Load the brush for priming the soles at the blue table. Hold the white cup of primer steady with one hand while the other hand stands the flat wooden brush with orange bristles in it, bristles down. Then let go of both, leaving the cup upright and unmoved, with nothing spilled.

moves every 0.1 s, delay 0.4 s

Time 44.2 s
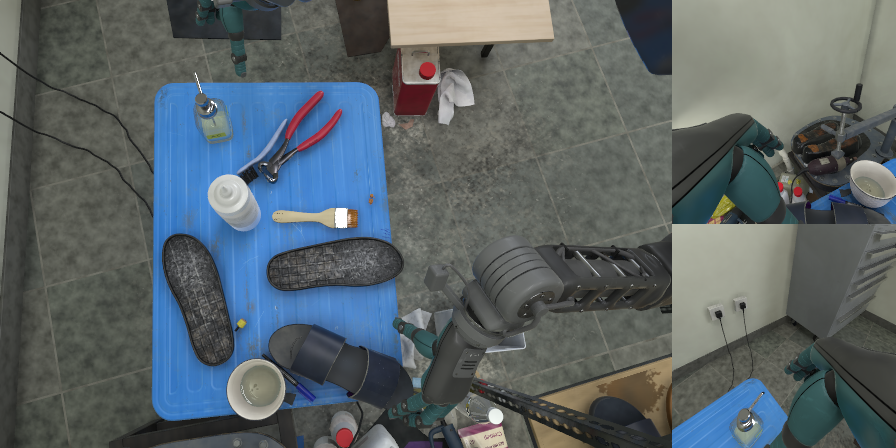C578 R460674358475591466445516582096t515488623i521606624m504606625r487607622e514603436 L526681240454589499503502600096t515512623i521394624m504394625r487393622e632677277

hold
R500500501
R500500502 L498500501 B500500501
R500500504500501500500 L497500503500501500500 B500501503
R499500506 L496500504 B500501505
R500500507500501500500 L495500505500501500500 B500502506
R500500509500501500500 L493500506500501500500 B500502507
R499500512500502500500 L492500507500502500500 B500502508
R499500514500502500500 L491500509500502500500 B500502510
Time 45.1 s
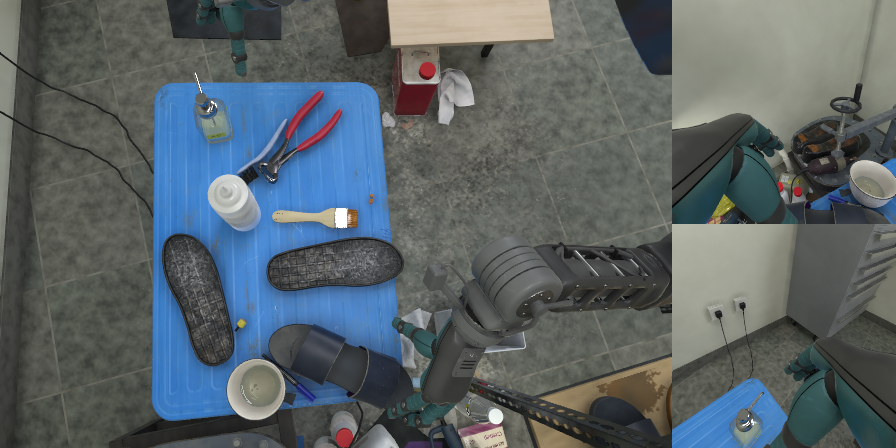C578 R460674359475591466445516582096t515488623i521606624m504606625r487607622e514603436 L526681240454589499503502600096t515512623i521394624m504394625r487393622e632677276

R500500515500502500500 L490500510500502500500 B500503512
R500500516500503500500 L489500510500503500500 B500503513
R500500517500503500500 L488500511500503500500 B500503514
R500500519500503500500 L487500513500503500500 B500504515
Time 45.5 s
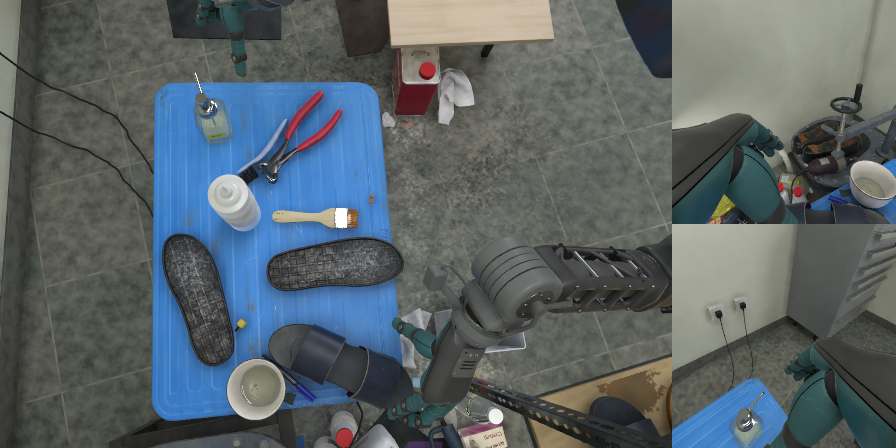C578 R460674359475590466445516582096t515488623i521606624m504606625r487607622e513603437 L526681240454589499503502600096t515512623i521394624m504394625r487393622e632678276

R499500522500503500500 L487500515500503500500e490501496 B501504516
R500500523500504500500 L486500514500504500500 B501504517
R499500523500504500500 L484500515500504500500 B500505518
R500500525500504500500 L484500517500504500500 B500505519
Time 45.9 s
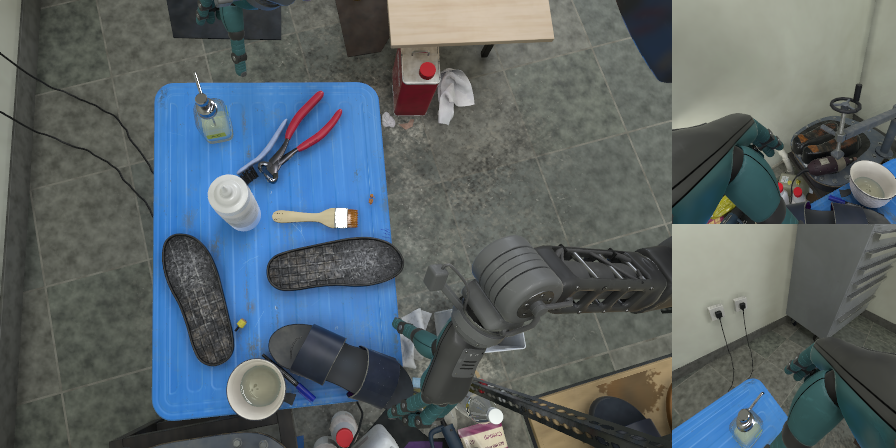C578 R460674359475590466445516582096t515488623i521606624m504606625r487607622e511602437 L526681240454589499503502600096t515512623i521394624m504394625r487393622e631679275

R501500526500504500500 L484500517500504500500 B501505520
R500500527500504500500 L482500518500504500500 B501505521
R499500528500504500500 L481500519500504500500e485502498 B500506522
R500500530501505500500 L482500519500505500500e485502497 B501506522
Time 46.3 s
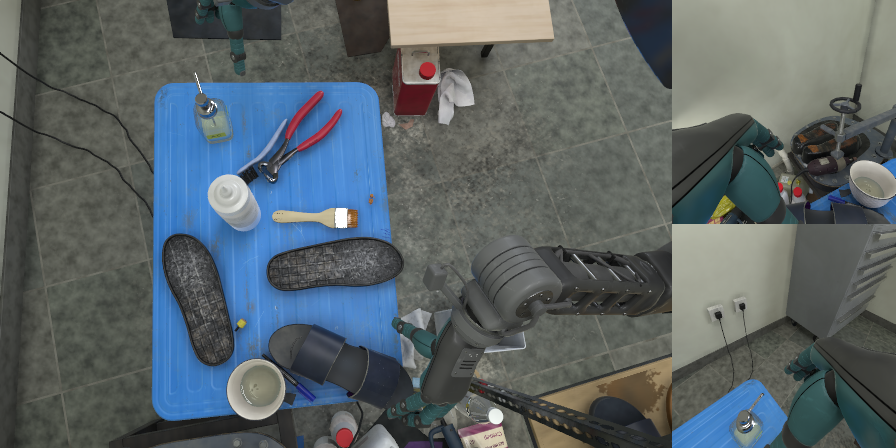C578 R460674359474590466446516582096t515488623i521606624m504606625r487607622e509602437 L526681241454589499503502600096t515512623i521394624m504394625r487393622e631680273

R502500530501505499500 L483500519500505500500e484502499 B502506523
R500500531500505500500 L480500520501505500500e483502501 B501506524
R499500532500505500500 L479500521501505500500 B501506524
R502501532500505500500 L481500521500505500500 B501506524
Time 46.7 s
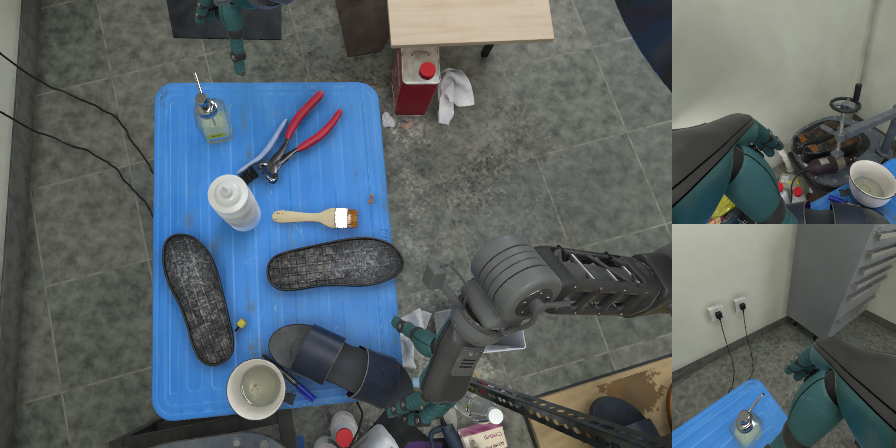C578 R460674359474590465445516582096t515488623i521606624m504606625r487607622e507601438 L526681241454589499503502600096t515512623i521394624m504394625r487393622e631681271

R502500532500505500500 L481500521500505500500 B501506524
R501500532500505500500 L481500522500505500500 B502506525
R500500532500505500500 L480500522500505500500 B502506525
R501499533500505500500 L479500522500505500500e484501501 B502506525
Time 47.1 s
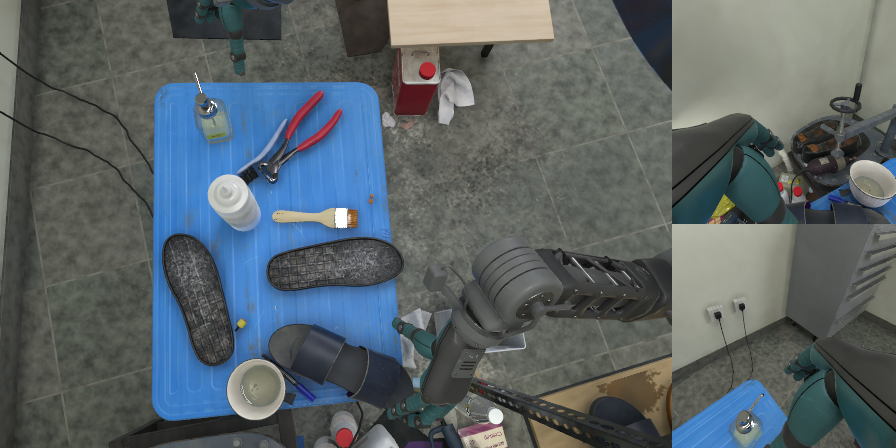C578 R460674359474590466446516583096t515488623i521606624m504606625r487607622e504601438 L526681240454589500503502600096t515512623i521394624m504394625r487393622e630682270

R502500533500505500500 L481500522500505500500e485500501 B502506525
R502500532500505500500 L481500521500505500500e485500503 B502506525
R502500532500505500500 L481500521500505500500e485501504 B502506525
R501500532500505500500 L481500521500505500500e486501504 B503506524
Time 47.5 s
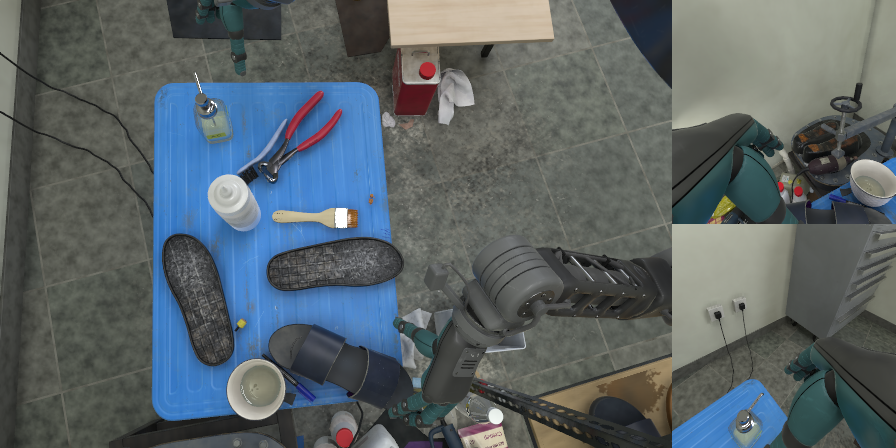C578 R460674359474590466446516582096t515488623i521606624m504606625r487607622e502601439 L526681241454589500503502600096t515512623i521394624m504394625r487393622e630683270

R502500531501504499500 L482500521500505500500e486501504 B503506524
R502500530501504500500 L482500520500504501500e487500504 B502506523
R503501529500505500500 L483500519500504500500 B502505523
R503501529500505500500 L484500519500505500500 B503505522
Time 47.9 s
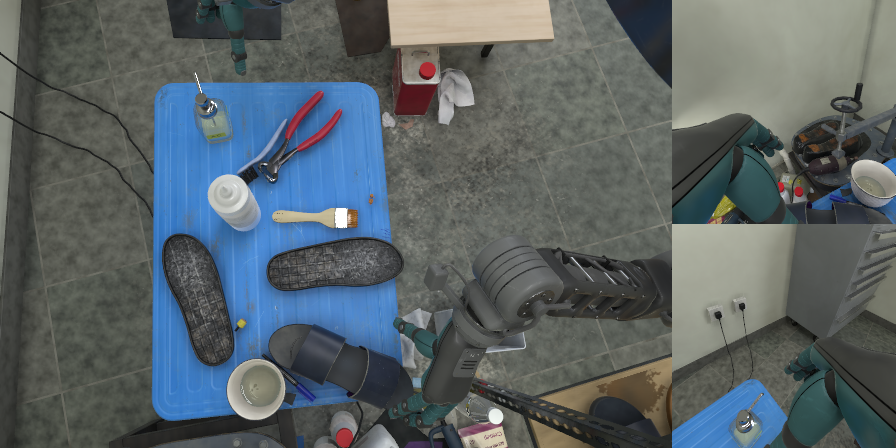C578 R460674359474590466446516582096t515488623i521606624m504606625r487607622e501601439 L526681241454589499503502600096t515512623i521394624m504394625r487393622e629683269

R501500529500504500500 L483500519500505500500 B503505521
R501499527500504500500 L484500518500504500500 B502505521
R502500526500504500500 L486500517500504500500 B502505520
R503501525500504500500 L488501516500504500500 B503504519
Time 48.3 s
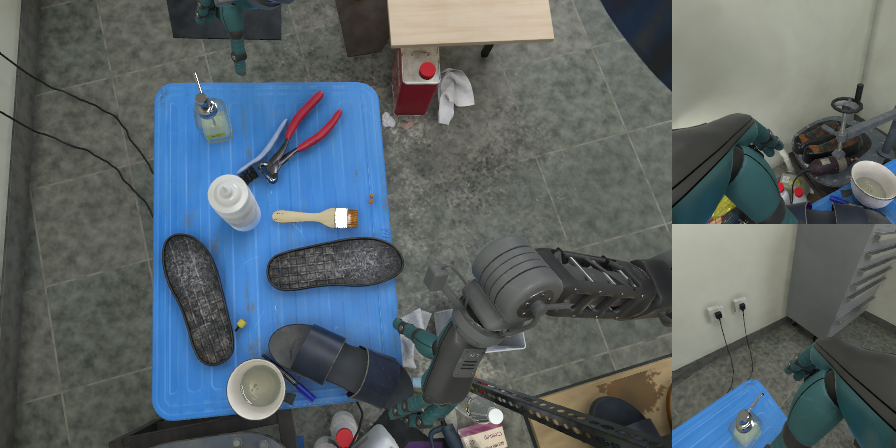C578 R460674359475590466446516582096t515488623i521606624m504606625r487607622e501602439 L526681240454589499503502600096t515512623i521394624m504394625r487393622e629683269

R502500523500504500500 L487500515500503500500 B503504518
R500499522500503500500 L486499514500503500500 B502504517
R502500520500503500500 L488500514501503500500e492499500 B502503516
R503501519500503500500 L491501513500503500500 B502503515
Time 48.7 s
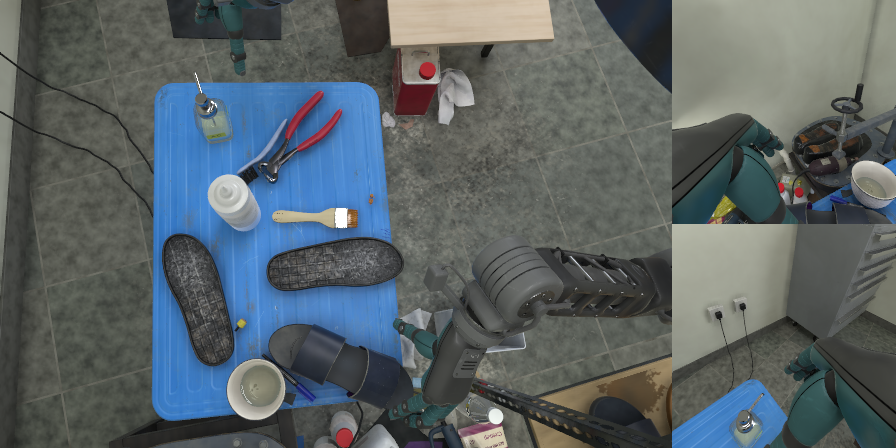C578 R460674359475590466445516582096t515488623i521606624m504606625r487607622e502604440 L526681240454589499503502600096t515512623i521394624m504394625r487393622e629683270

R501500517500503500500 L490500511500503500500 B501503513
R501500516500502500500 L491500510500503500500 B502502512
R501500514500502500500 L492500510 B502502511
R500500513500502500500 L492500509500502501500 B501502510
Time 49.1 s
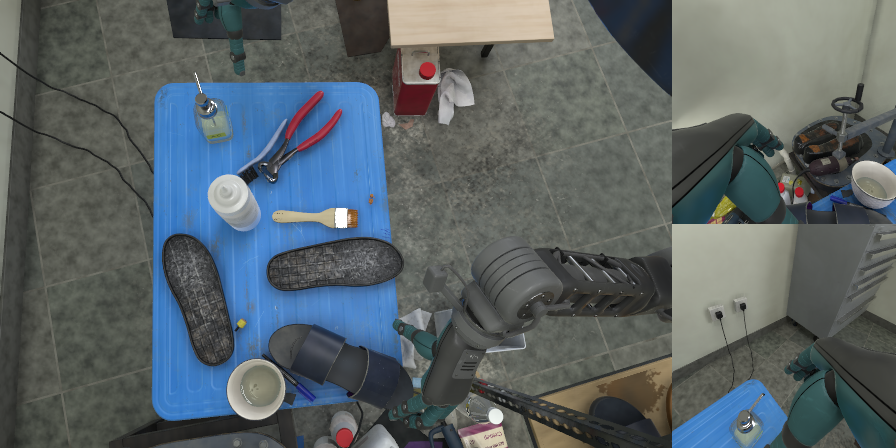C578 R460674359475590466445516582096t515488623i521606624m504606625r487607622e503606440 L526681240454589499502502600096t515512623i521394624m504394625r487393622e629683270

R501500510500502500500 L495500506 B501502508
R502500509 L497501505500501500500 B501501507
R501500507500501500500 L496500504500501500500 B501501505
R499500505 L496500504 B500501504
